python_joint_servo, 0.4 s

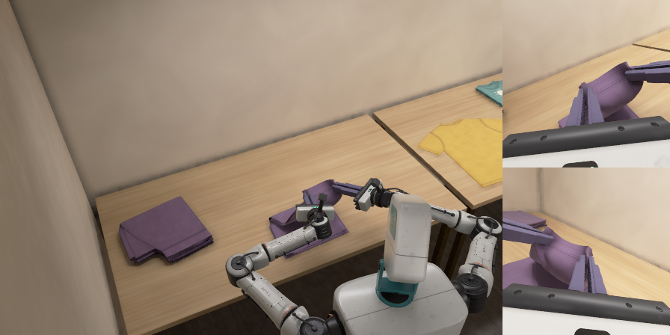R joints 76 48 -71 108 42 -37 37, 646 -82 970, 80 53 -28, 57 -81 11, 7. L joints 91 30 -85 111 26 -75 73, 629 44 972, 92 -16 -36, -21 -97 -10, 7. Torso joints 207. Base. Camera -594 522 2278, 73 -16 -66, -27 -96 -6
right.servo_j([1.329, 0.835, -1.231, 1.890, 0.733, -0.644, 0.640])
right.gripper.move(0.007)
left.servo_j([1.588, 0.521, -1.482, 1.944, 0.453, -1.307, 1.267])
left.gripper.move(0.007)
torso.move(0.207)
base.move(0.000, 0.000, 0.000)

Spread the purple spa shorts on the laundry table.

right.servo_j([1.102, 0.907, -1.151, 2.051, 0.404, -0.610, 0.793])
right.gripper.move(0.005)
left.servo_j([1.498, 0.517, -1.565, 2.086, 0.212, -1.421, 1.383])
left.gripper.move(0.005)
torso.move(0.209)
